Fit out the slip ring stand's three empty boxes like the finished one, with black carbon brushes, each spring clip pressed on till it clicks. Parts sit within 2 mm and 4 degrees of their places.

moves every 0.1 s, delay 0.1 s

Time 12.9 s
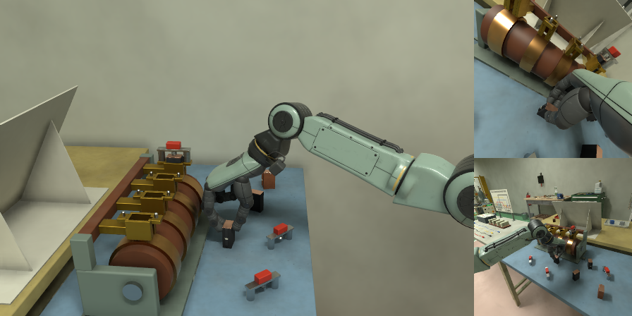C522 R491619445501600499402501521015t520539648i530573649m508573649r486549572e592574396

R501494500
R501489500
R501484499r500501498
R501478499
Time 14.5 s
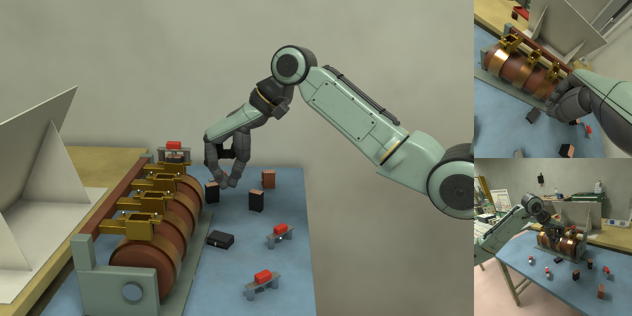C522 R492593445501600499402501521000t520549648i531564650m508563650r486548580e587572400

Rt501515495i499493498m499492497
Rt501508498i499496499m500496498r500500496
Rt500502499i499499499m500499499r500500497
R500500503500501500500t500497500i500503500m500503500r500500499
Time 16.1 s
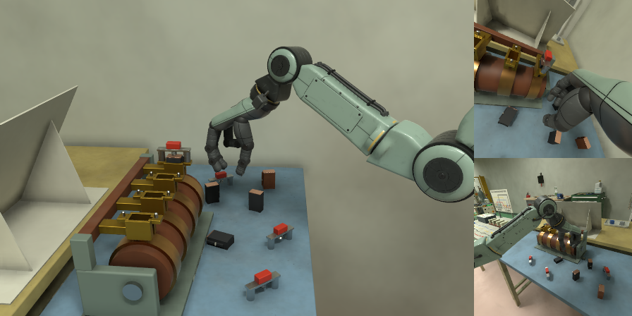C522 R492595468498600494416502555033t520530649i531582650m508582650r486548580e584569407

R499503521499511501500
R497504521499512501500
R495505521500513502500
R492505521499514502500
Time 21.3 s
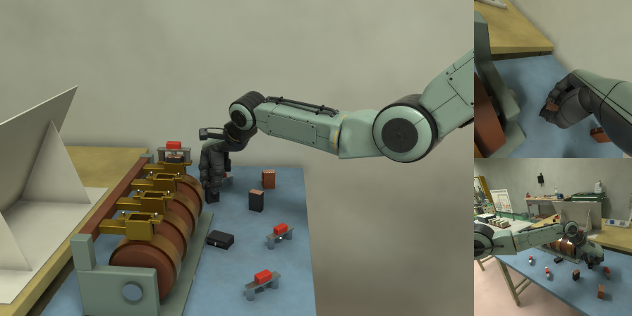C522 R479621495487599493462501592015t519539649i532572650m508573650r487548574e569556418

hold
Rr500501497
hold
Rr500501497
R500499499
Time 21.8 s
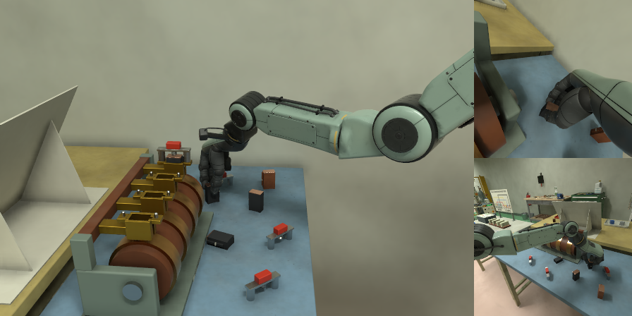C522 R479621495487599493462501592015t519539649i532572650m508573650r486550570e569556418

R500497499
R500495500r500502499
R500494500
R500494500
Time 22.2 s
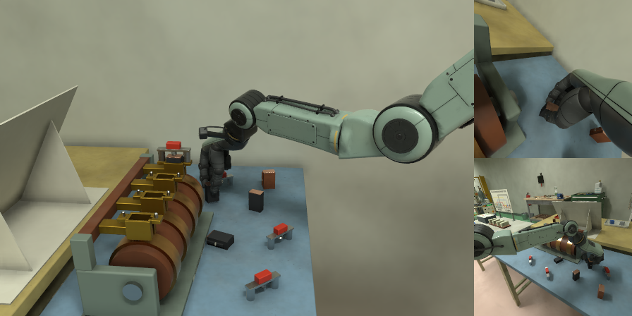C522 R479620495487599493462501592015t519539649i532572650m508573650r486551568e569556418

R500495500
hold
hold
R500499499
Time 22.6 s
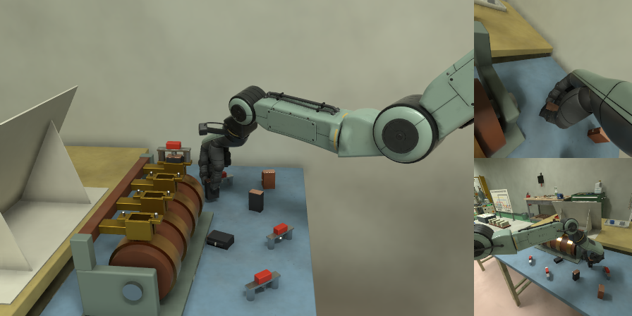C522 R479618495487599493462501592015t519539649i532572650m508573650r486552567e570556418

hold
hold
R500500500
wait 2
R500496500
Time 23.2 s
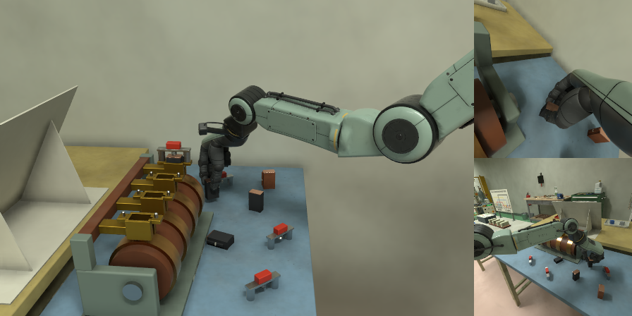C522 R479618495487599493462501592015t519539649i532572650m508573650r486552567e570556418

R501492500t503516495
R501488500
R502484500
R502480499
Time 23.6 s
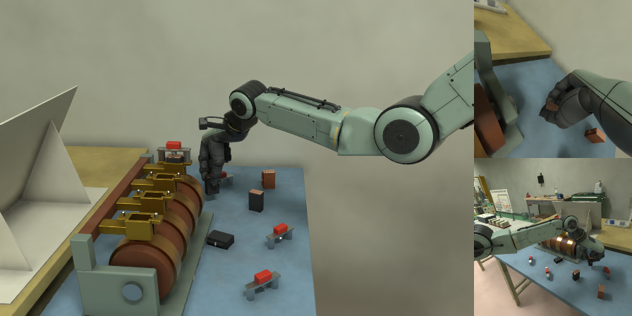C522 R479614495487599493462501592015t520539649i532572650m508573650r486552567e570557418

R503478498500501500500
R504476496500502500500
R504475494500503500500
R503475491500503499500
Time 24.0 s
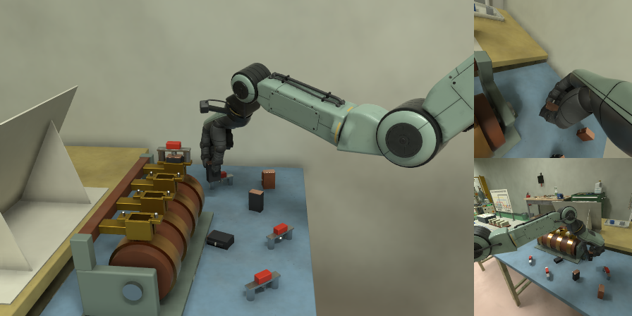C522 R481604494486599494464501593015t520539649i532572650m508573650r486552567e571558417

R503475489500504499500
R503476487500505500500
R503478486499505500500
R503479485499505499500
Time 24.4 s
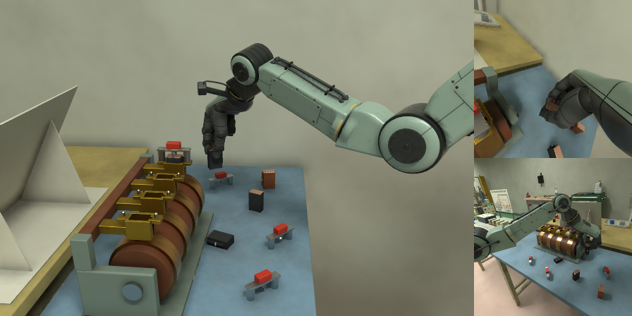C522 R482593489485599495470500595015t520539649i532572650m508573650r486552567e571559414

R502480484500506499500
R501482484500506499500
R500483483499506500500
R499485484499506500500
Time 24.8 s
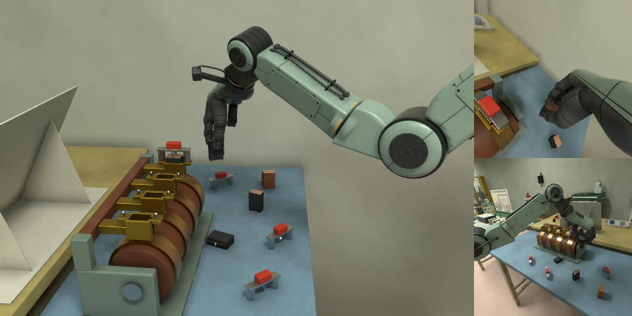C522 R483586483486599496478501597015t520539649i532572650m508573650r486552567e570560411

R498487483500505499500
R498487481500505499500
R497487478500506500500
R496488476499506500500
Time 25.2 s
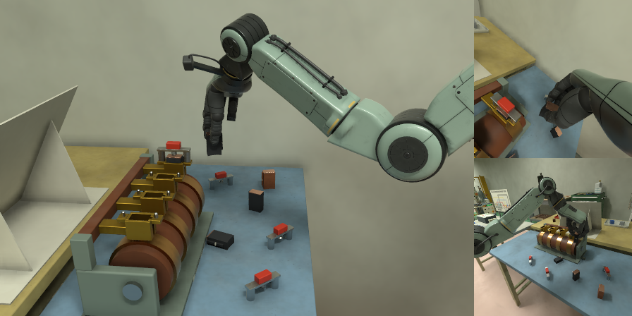C522 R483579475485599497486501599015t520539649i532572650m508573650r486552567e567560408

R496489474499506499500
R495490474500506499500
R495491474500506499500
R494492475499506500500
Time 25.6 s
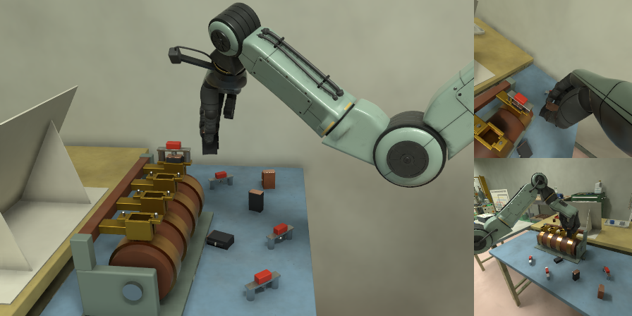C522 R481574464485599499496501600015t520539649i532572650m508573650r486552567e564559403

R494493476499506500500
R494495478500505499500
R493496480500505499500
R490498482500505500500
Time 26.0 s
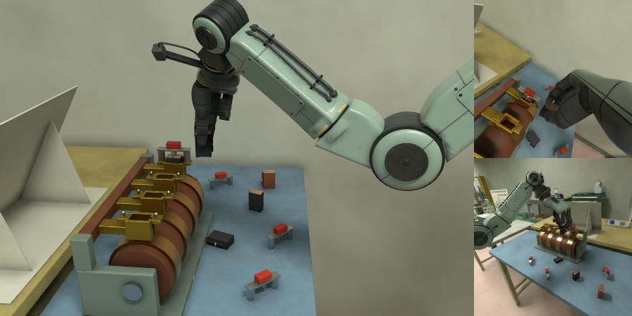C522 R479571453485599500506501600015t520539649i532572650m508573650r486552567e561558398

R487499483500505500500
R482500484500504500500
R477499487501504500500
R475500489501503500500
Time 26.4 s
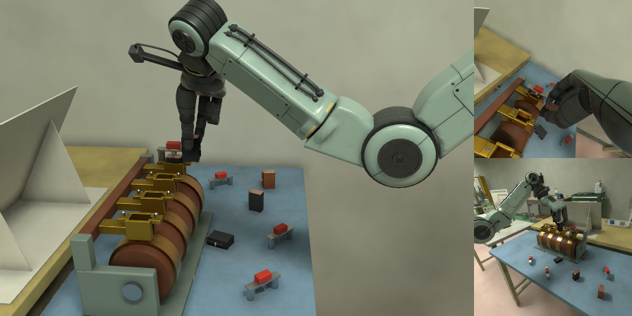C522 R473571446485599501512501599015t520539649i532572650m508573650r486552567e556555394

R476500492501502500500
R481502495
R487505498500501500500
R492508499
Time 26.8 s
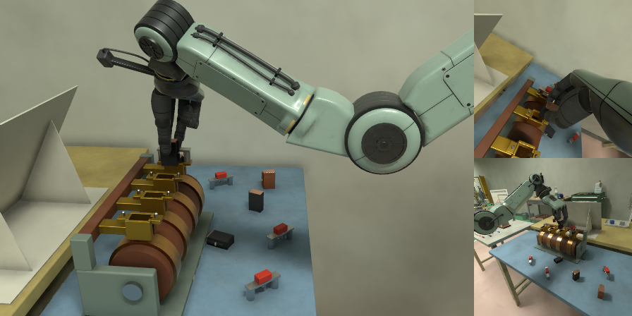C522 R463572442486599503516499599015t520539649i532572650m508573650r486552567e548549392

R495508499
R497504500
R499501500
hold
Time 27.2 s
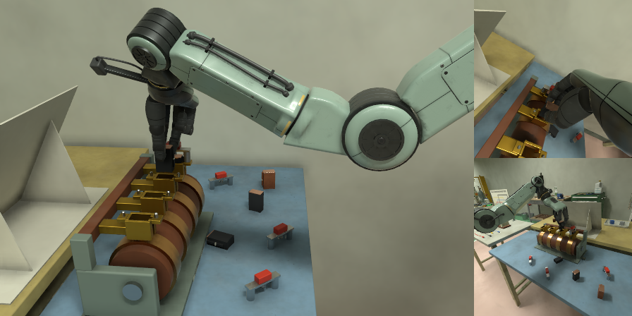C522 R460575442486599503516499599015t520539649i532572650m508573650r486552567e547547392

hold
hold
Rt504516495i498490497m499492496
hold
hold
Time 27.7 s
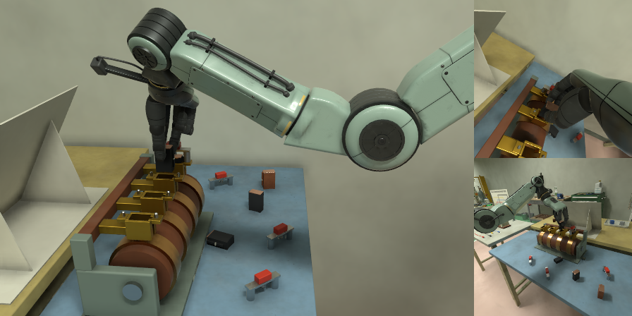C522 R460575442485599503516499599015t520539649i532572650m508573650r486552567e547548392

R500501500
R500502500501499501500
R500504500
R500505500
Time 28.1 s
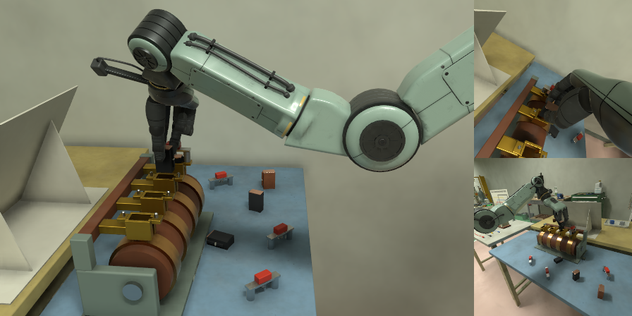C522 R460575442485599504516499599015t521538649i531572651m508573649r486552567e548548392

R499505500500499500500
R499503500
R500501500t502516496m500494498
hold
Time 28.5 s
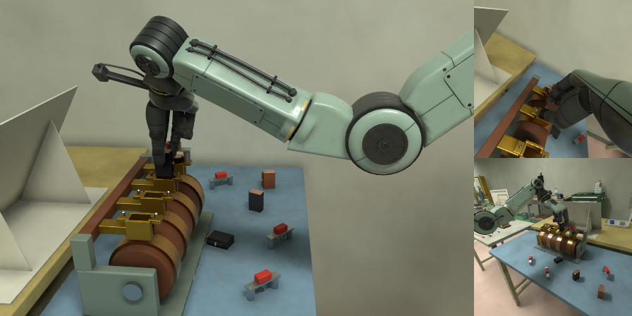C522 R460577442485599504515499599015t521538649i531572651m508572649r486552567e548549392

hold
hold
hold
R501500499500498501500
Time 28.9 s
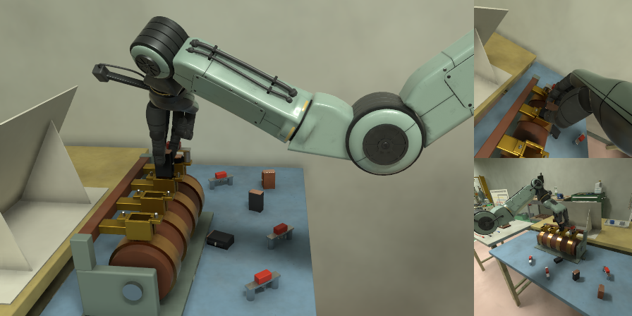C522 R460577442484599504515499599015t520538649i531572650m508573650r486552567e549549392

R502500499499497502500
R501501499499498502500
R500501500
R500502500
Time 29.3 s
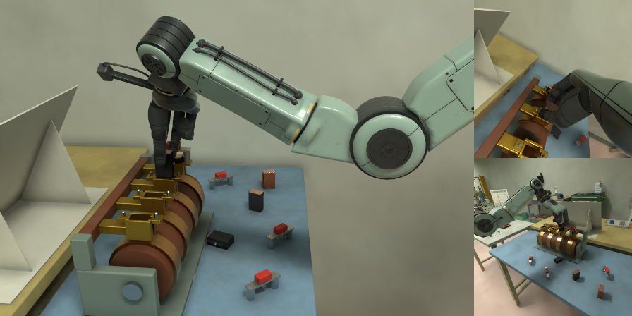C522 R460577442482598502512500599015t520538649i531572650m508573650r486552567e550551392

R500502500
R500502500
R501502500
hold
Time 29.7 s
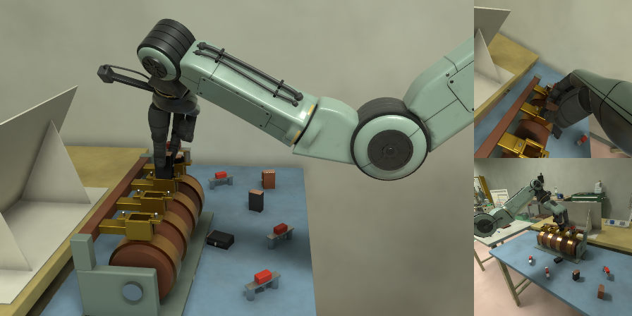C522 R460578442482598502512500599015t520538649i531572650m508573650r486552567e551551392

hold
Rt501517495
hold
hold
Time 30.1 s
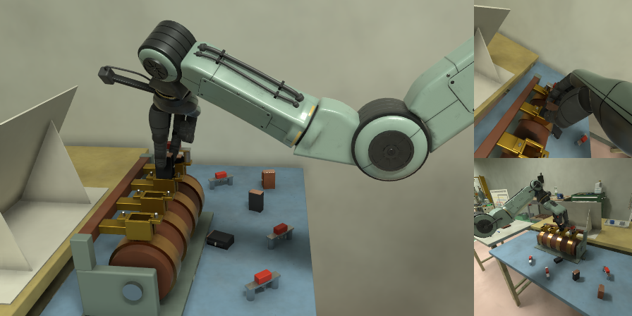C522 R460579442482598502512500599015t520538649i531572650m508573650r486552567e551551392

R500502499
R500504499
R500505500
R500505500
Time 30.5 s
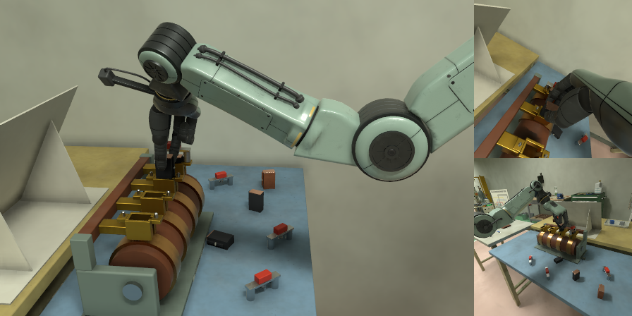C522 R460580442482598502512500599015t520538649i531572650m508573650r486552567e551551391

R500505500
R500505500
R500505500
R500505499
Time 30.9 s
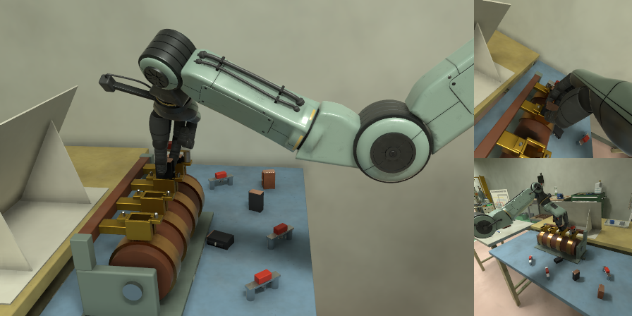C522 R460582442482598502512500599015t520538649i531572650m508573650r486552567e552552391

R500505499
R500504499
hold
hold
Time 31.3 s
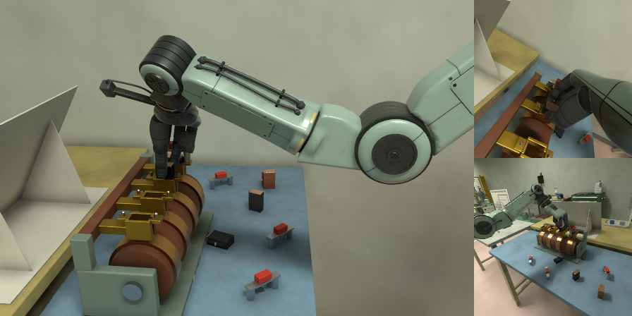C522 R460584442482598502512500599015t520539649i531572651m508573650r486552567e552552391

hold
Rt501508498i499495499m500496499
Rt500499500i500499500m500499500
Ri500501500m500501500
Rt500499500
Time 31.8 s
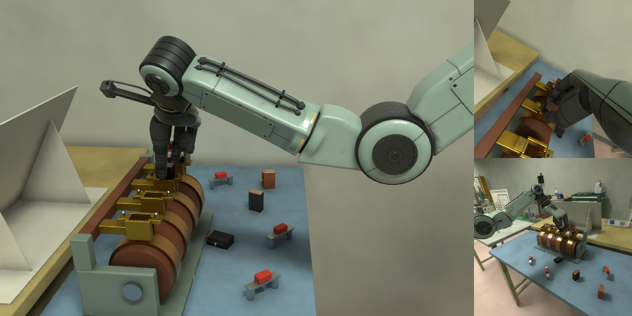C522 R460584442482598502512500599017t520537649i532573651m509574650r486552567e552552391

Ri500501500m500501500
R500500500t500499500m500501500
Rt500495499i500505499m500505499r500500501
Rt500493500i500511499m500509499r500498505
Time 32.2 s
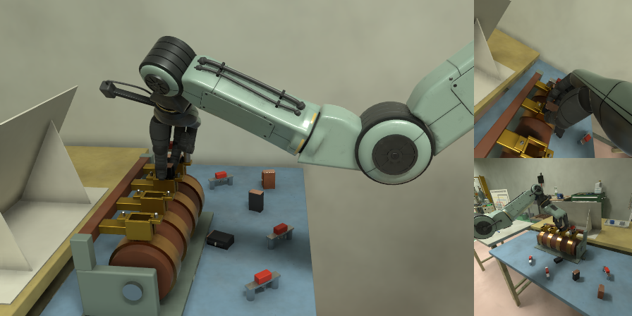C522 R460584442482598502512500599020t520536649i532575651m509576650r486552567e552552391

R500500500i499509499m500507500r500499506
Ri499504500m500503501r500499506
Ri499499500r500499506
Rr500498505
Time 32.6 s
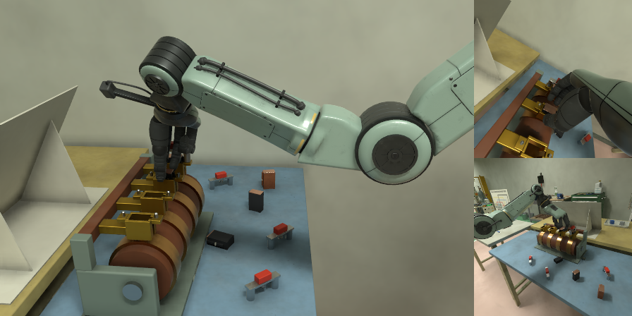C522 R460584442482598502512500599034t520530649i531584650m509583650r486551573e552552391

Rr500498505
hold
hold
R500495500
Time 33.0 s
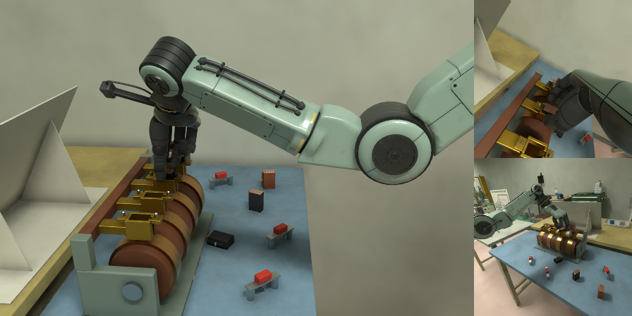C522 R460584442482598502512500599034t520530649i531582650m509582650r487548579e552552391

R500489500
R501483500500500499500
R502482500
R506487501500501498500
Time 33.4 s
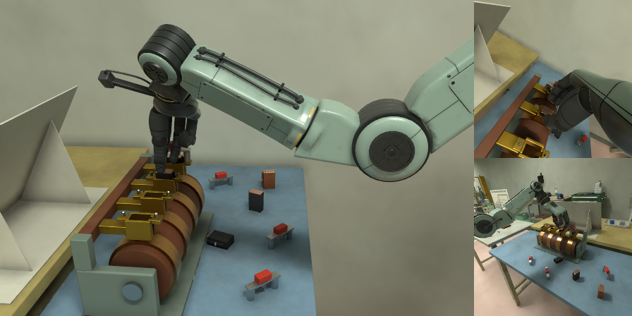C522 R461579442483598502512500599034t520530649i531582650m509582650r487548580e551551392

R513495501499502497500
R522498503499503497500
R530499505499504497500
R534499507498504497500
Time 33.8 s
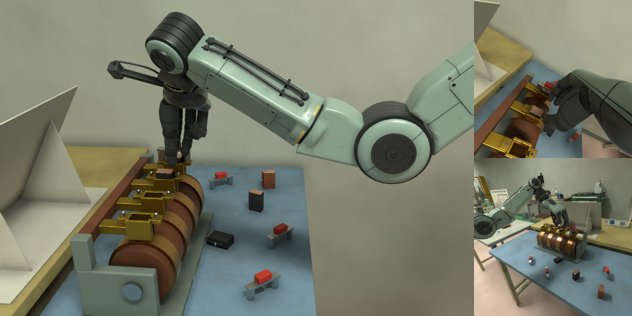C522 R468576443486599502515500599034t520530649i531582650m509582650r487548580e552552392

R533500508498505497500
R528501510499505497500
R523502512499505497500
R519504513499505497500
